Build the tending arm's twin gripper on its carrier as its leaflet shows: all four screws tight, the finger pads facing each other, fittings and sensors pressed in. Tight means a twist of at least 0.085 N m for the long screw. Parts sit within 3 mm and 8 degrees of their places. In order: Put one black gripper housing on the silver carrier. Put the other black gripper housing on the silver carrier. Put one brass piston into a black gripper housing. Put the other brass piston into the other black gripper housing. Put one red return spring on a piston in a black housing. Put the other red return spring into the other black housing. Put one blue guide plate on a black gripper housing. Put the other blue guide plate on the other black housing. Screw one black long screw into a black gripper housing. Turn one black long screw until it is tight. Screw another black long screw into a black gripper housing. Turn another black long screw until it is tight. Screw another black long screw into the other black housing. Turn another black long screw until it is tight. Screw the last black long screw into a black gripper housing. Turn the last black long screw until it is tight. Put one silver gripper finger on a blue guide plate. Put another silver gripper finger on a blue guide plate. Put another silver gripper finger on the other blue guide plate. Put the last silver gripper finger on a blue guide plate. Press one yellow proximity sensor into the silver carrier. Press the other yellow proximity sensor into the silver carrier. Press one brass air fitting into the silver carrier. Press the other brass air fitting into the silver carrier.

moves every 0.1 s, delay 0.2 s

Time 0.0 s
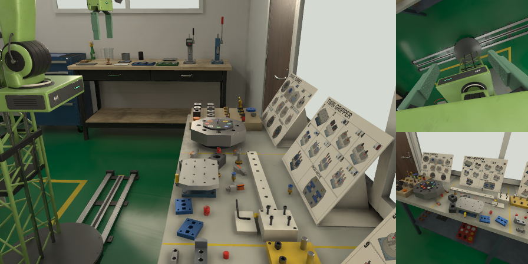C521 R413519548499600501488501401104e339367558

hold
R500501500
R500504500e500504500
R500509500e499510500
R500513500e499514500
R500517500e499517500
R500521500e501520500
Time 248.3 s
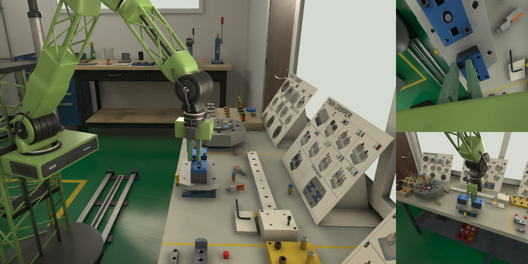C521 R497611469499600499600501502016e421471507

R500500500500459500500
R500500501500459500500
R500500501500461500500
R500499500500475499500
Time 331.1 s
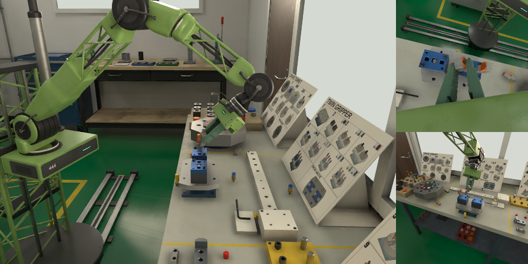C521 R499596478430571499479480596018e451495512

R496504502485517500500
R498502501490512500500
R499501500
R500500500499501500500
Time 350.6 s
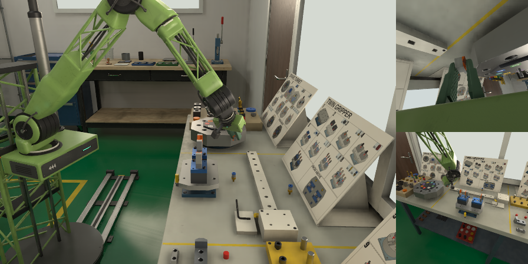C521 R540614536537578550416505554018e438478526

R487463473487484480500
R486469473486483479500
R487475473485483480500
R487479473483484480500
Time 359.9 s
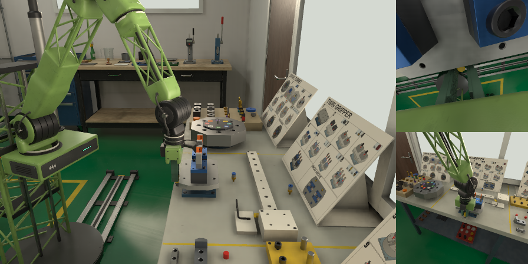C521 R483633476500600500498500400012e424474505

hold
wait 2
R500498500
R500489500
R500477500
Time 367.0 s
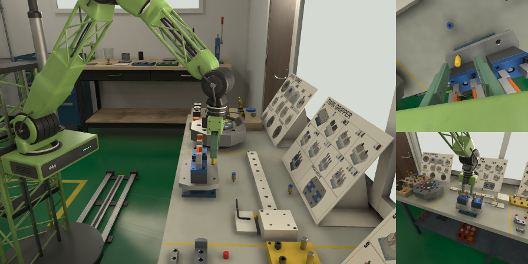C521 R518610480496600501474500403052e434478513

R524502459497530504500
R525503458497529504500
R527505458496528504500
R527508459496529504500
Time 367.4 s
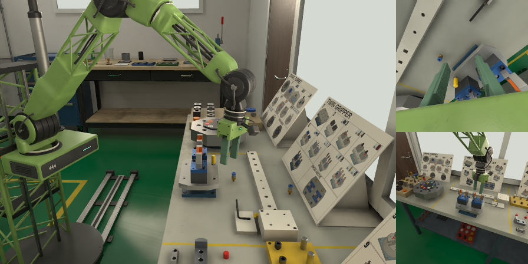C521 R528609461490599501434494425052e443491502

R526511460495529503500
R524516461495529503500
R521519465495528504500
R517526470495526504500
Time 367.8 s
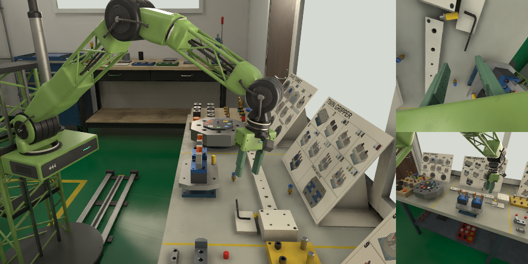C521 R539613442484599501409486461052e454510490

R513531479495522503500
R507529489496515502500
R503524496498507501500
R501513499499502500500
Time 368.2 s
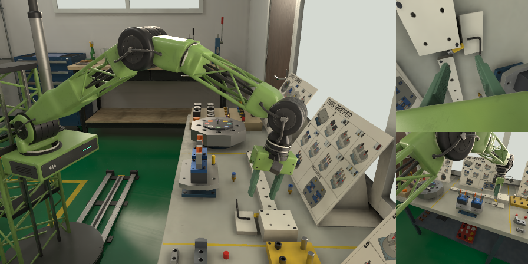C521 R546626430479598501402479500052e462527483

hold
hold
hold
hold
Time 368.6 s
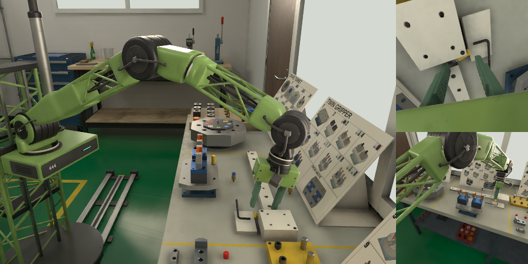C521 R546629430479598501402479502052e463529483

R500501498500500499500
R501502496
R500503497
R499505500
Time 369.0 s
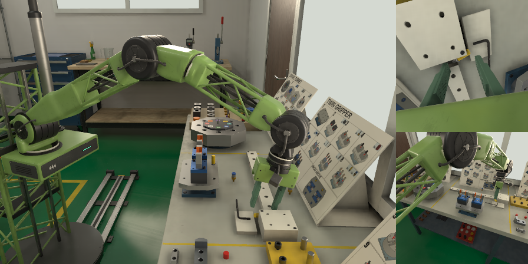C521 R546630429480598501402480502052e463529482

R498505500
R499506500
R499506500
R499505500
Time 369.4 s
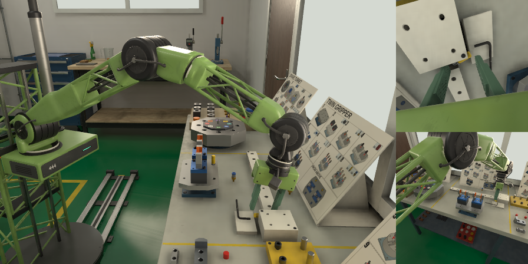C521 R545632429480598501402480502052e463530482

R499505500
R499506500
R499505500
R499505500
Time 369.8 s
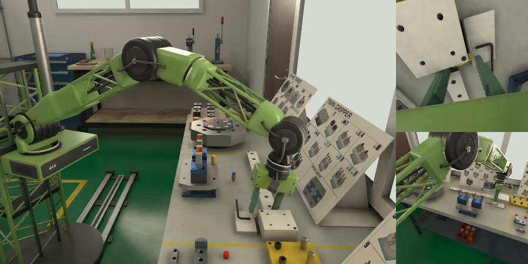C521 R545635429480598501402480502052e463530482

R499504500
hold
hold
hold
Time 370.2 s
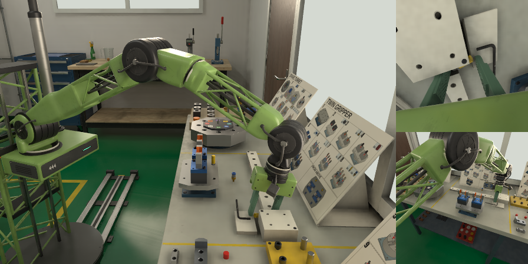C521 R545636429480598501402480502052e464531482

R500501499
hold
hold
hold
R499501500500500500490
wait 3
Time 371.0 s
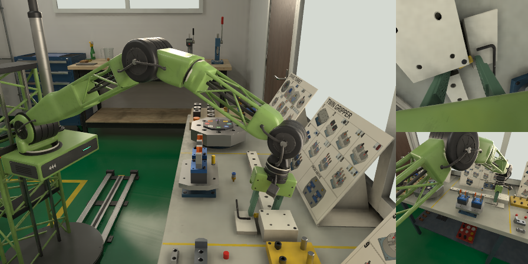C521 R544636429480598501402480502045e463530481

hold
R500500500500500500497
R500500500500500500497
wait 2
R500497499
R499493499
R498487500
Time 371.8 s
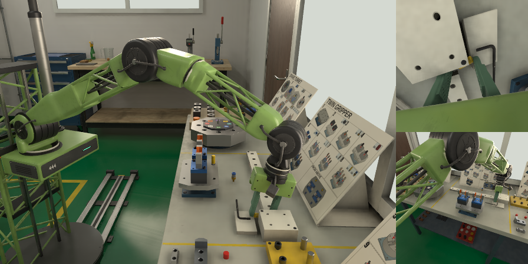C521 R544635429480598501402480502044e463530481

R497482500
R494478500
R490477500
R481481502502498496500
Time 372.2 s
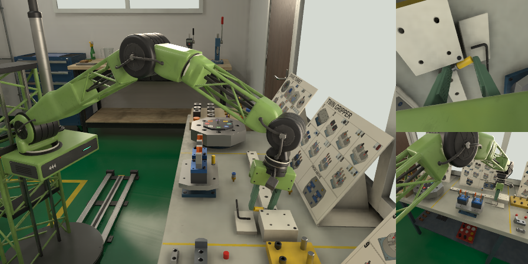C521 R543629429480598501402480502044e461526482

R470490504504496493500
R458498503504496491500
R452508504504496490500
R453515504504496491500
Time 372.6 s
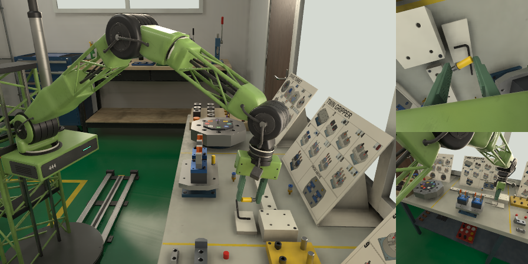C521 R530624430489599504401489497044e449509482

R461519504504496492500
R474522503503497494500
R485519502502499496500
R494512502
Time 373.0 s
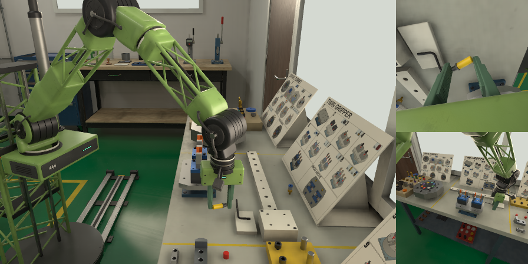C521 R513632432501600509400502491044e438498480

hold
R500499500
hold
hold
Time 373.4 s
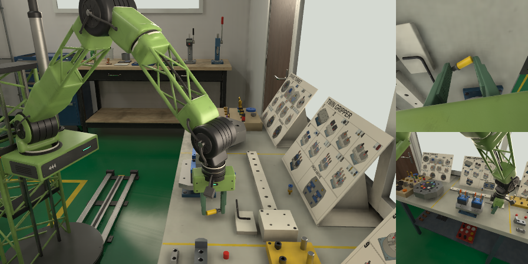C521 R512635432502599510400503491044e437498479

hold
R500501500501499499500
R500502501501499498500
R500503501501500498500
R501503501
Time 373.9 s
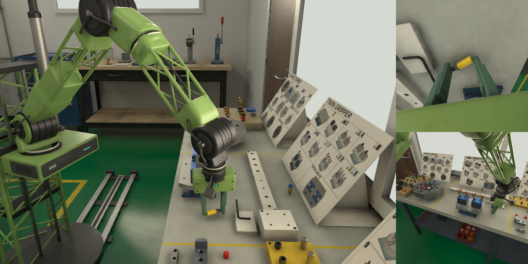C521 R512636432504599511401505490044e437498478

R500505500
R500504500
hold
hold
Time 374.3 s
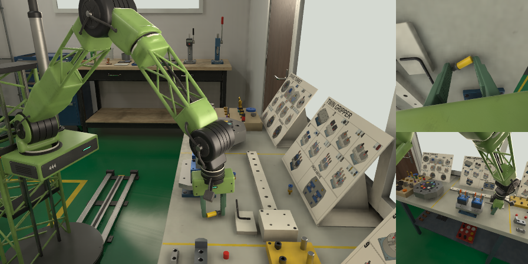C521 R512637433504599511401506490044e437499478

R500500500500500500511
hold
hold
hold
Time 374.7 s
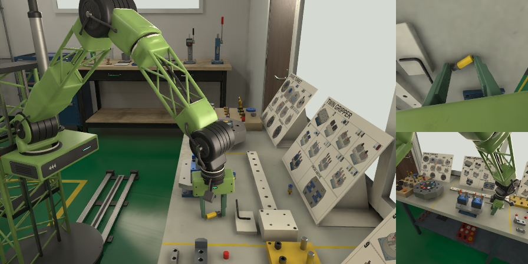C521 R512637433505599511401506490055e437499478

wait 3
R500494500500501500500
R499484499500503499500
R498483499502512498500
R499491500505524497500
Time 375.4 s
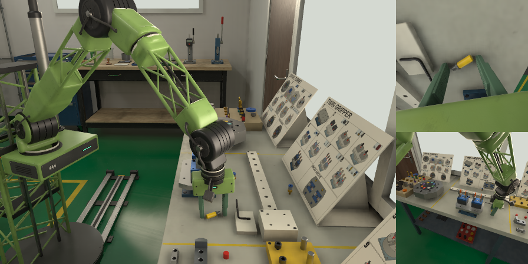C521 R512634432505599511401506492055e436497479

R501499500507532496500
R500499500508535496500
R500498500509535496500
R500499499509535496500
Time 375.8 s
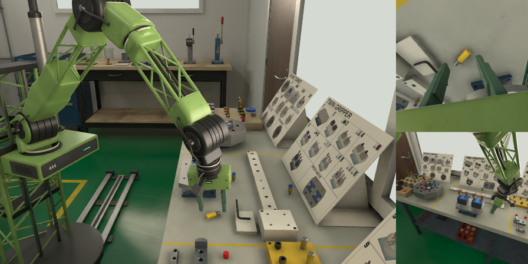C521 R511632432515598515405510530055e431494477

R499499498509534497500
R500499499509531497500
R500501499508526498500
R499501498506519499500
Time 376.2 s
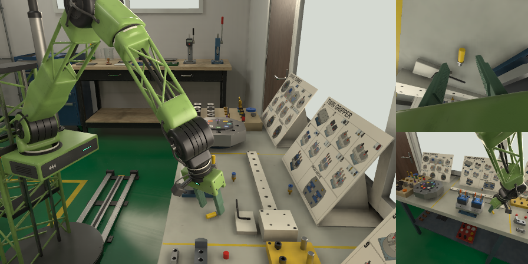C521 R510631432528594517434506575055e427492475

R499501499503511499500
hold
R500500500500501500500
hold
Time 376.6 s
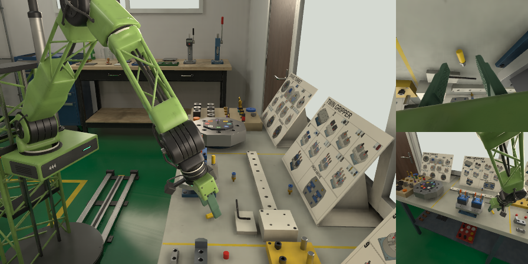C521 R510632432534593516454502589055e426491475

R500500500500500500466
hold
hold
hold
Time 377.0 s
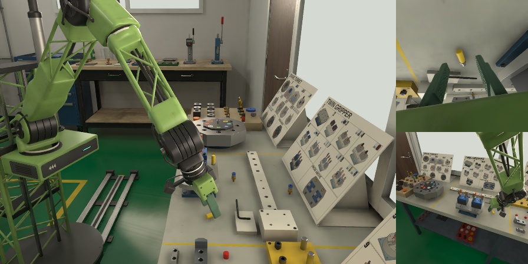C521 R510632432534593516455502589047e426491475

hold
hold
hold
hold
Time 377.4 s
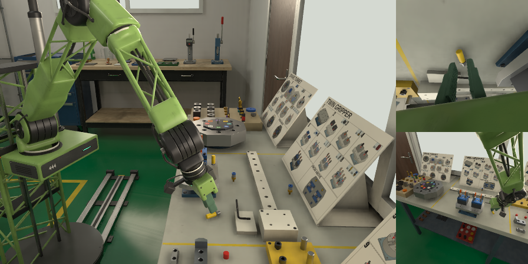C521 R510632432534593516455502589021e426491475

hold
R500504500500499500500
R500510499
R501514499500499500500
R501514500
R500510501
hold
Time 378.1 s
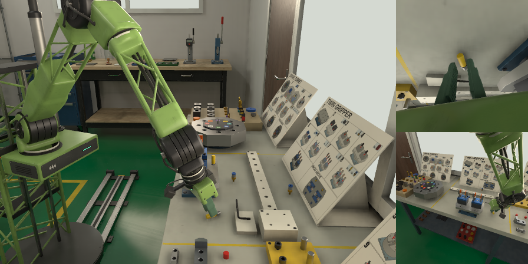C521 R510637431534593516454501589021e428494473

R500500500
hold
R500500500500500500486
hold
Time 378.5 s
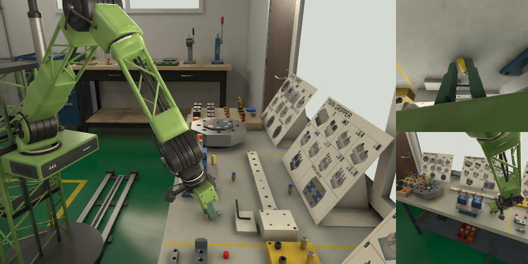C521 R510638432534593516454502589021e429495472

hold
hold
hold
hold
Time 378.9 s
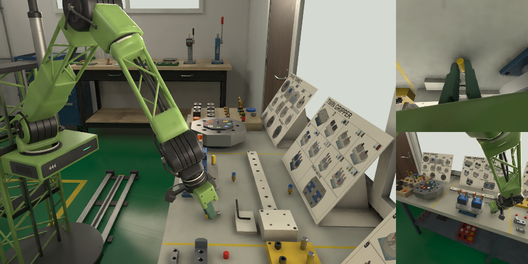C521 R510638432534593516454502589012e429495473

hold
R500493500
R500483500501499500500
R499470503502497503500
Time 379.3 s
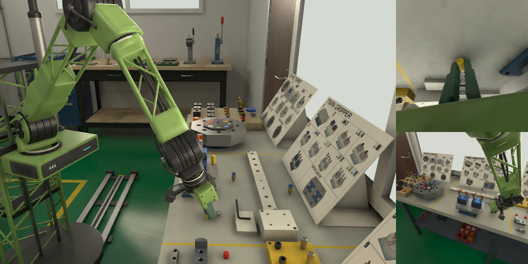C521 R510637432534593516454502589012e428494473

R498460506505494508500
R498456513506490515500
R498457517506488521500
R498463522504487526500
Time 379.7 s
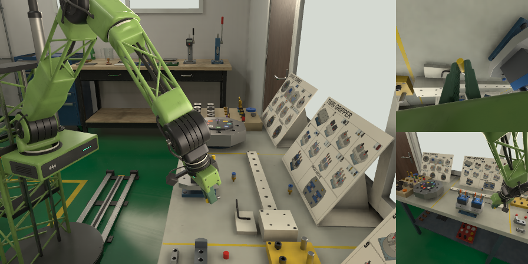C521 R509621434521595524446491584012e426490477

R497469524500488530500
R497475524495490532500
R497480522490491532500
R499485520485493531500
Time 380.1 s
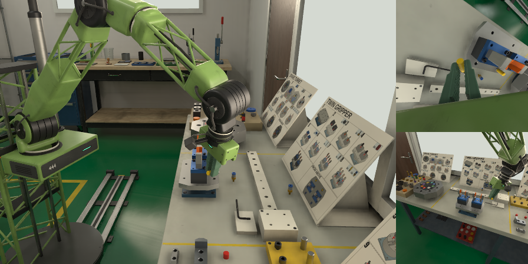C521 R508606444477594524442467574011e437494485

R500489519480494530500
R500493517477494527500
R501497515474495524500
R501501513471496522500
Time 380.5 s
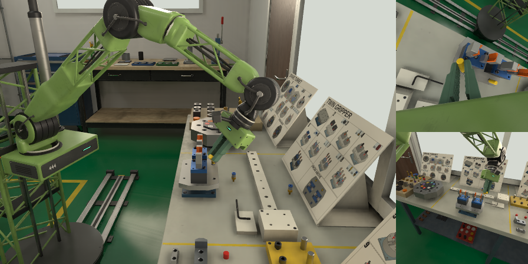C521 R508599453435575492451466581011e453503499

R502506512470496519500
R502512509471496515500
R501519505475496511500
R501524503482497507500
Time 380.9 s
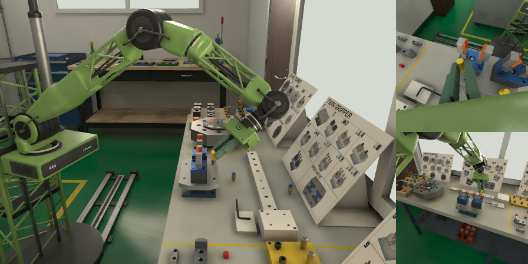C521 R509601457421550465453488588011e465513511

R500526501
R501520500
hold
R500501501
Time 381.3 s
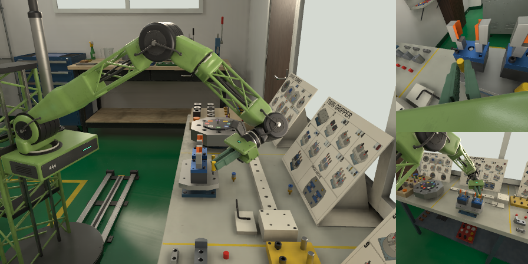C521 R509611458419538456452499587011e471521513

hold
R500501500
hold
R500500500500500500505
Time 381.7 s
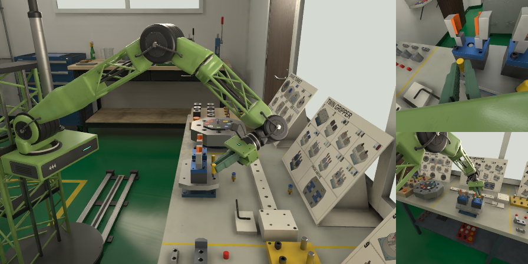C521 R509612458419539456452499587011e471521513

R500501500499500500500
R500503501498500500500
R500504501
R500505500
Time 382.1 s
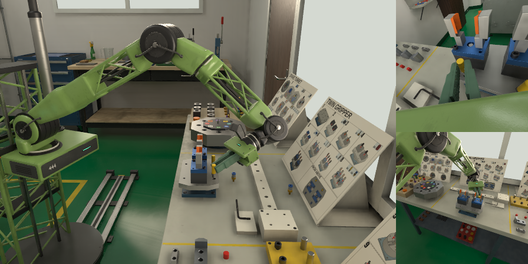C521 R509612458419538455452500587012e471522513

R500505499
R500506500
R500507500500500500500
R499509499
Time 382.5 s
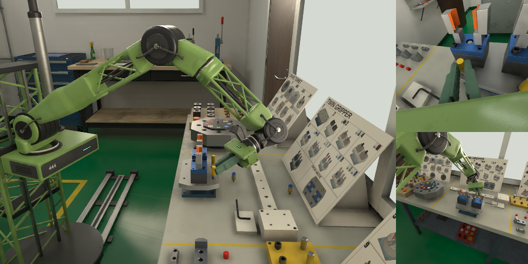C521 R509614458419538455452500587012e472523513

R499505499
R499504499
hold
hold
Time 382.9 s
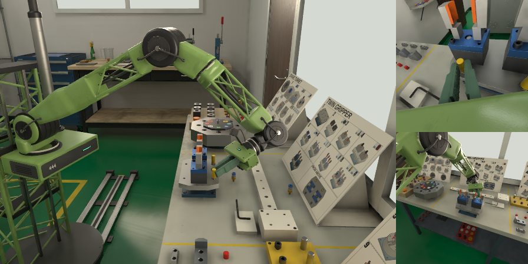C521 R509616458419537455452500587012e473524513

R499502500
R499501500
hold
hold
hold
R499500500
hold
hold
R499500500500500500516
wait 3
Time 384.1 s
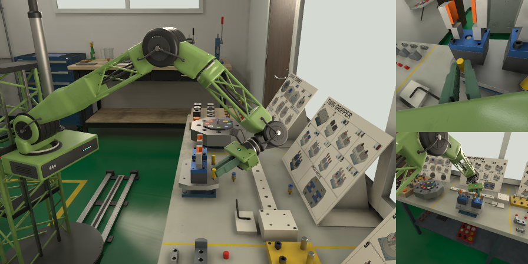C521 R509616458419537455451500587024e473524513

hold
hold
R500493500
R500481499
R501478501506498499500
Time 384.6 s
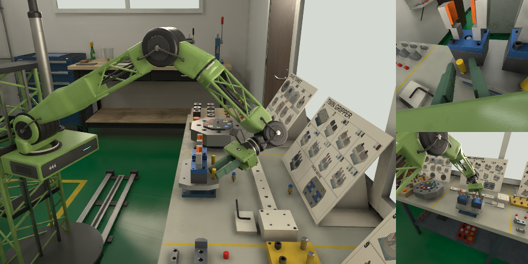C521 R509615458419537455451500587028e472523513

R504485503516493498500
R507493506524488497500
R509500509529485496500
R511503511530482495500
